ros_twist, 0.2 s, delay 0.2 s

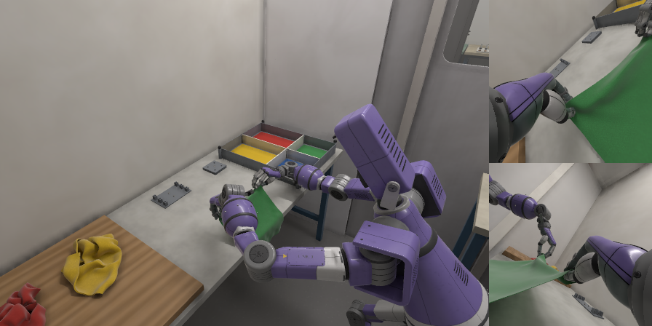R 689 -120 908, 30 81 -51, 18 47 86, 0, tips 15 41 125, 21 52 126, 4 51 126, -13 47 121. L 693 131 908, 5 -1 -100, -96 28 -5, 0, tips 14 -45 122, 21 -56 125, 4 -55 124, -13 -51 122. Base. Camera 24 841 1760, 52 -68 -52, -80 -60 -2

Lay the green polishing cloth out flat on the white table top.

right_twist: {linear: {x: 0.013, y: 0.052, z: -0.002}, angular: {x: -0.44, y: 0.17, z: -0.15}}
right_gripper: {position: 0.000}
right_thumb: {thumb_x: 0.000, thumb_y: 0.000, thumb_z: 0.000}
right_index: {index_x: 0.000, index_y: 0.000, index_z: 0.000}
right_middle: {middle_x: 0.000, middle_y: 0.000, middle_z: 0.000}
right_ring: {ring_x: 0.000, ring_y: 0.000, ring_z: 0.000}
left_twist: {linear: {x: 0.007, y: 0.050, z: 0.000}, angular: {x: 0.03, y: 0.06, z: 0.00}}
left_gripper: {position: 0.000}
left_thumb: {thumb_x: 0.000, thumb_y: 0.000, thumb_z: 0.000}
left_index: {index_x: 0.000, index_y: 0.000, index_z: 0.000}
left_middle: {middle_x: 0.000, middle_y: 0.000, middle_z: 0.000}
left_ring: {ring_x: 0.000, ring_y: 0.000, ring_z: 0.000}
cmd_vel: {linear: {x: 0.000, y: 0.000}, angular: {z: 0.00}}
